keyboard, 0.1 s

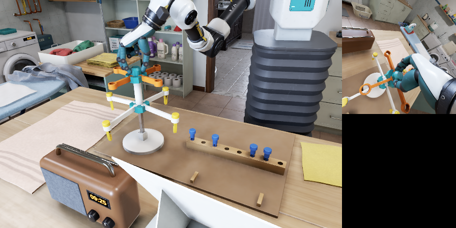R -119 260 756, -2 100 0, -100 -2 -8, 28, tips 13 25 124, 23 65 125, 7 70 125, -10 43 56, -22 42 51. Base. Camera 553, -2 49 87, 100 4 0

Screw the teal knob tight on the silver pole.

> x15
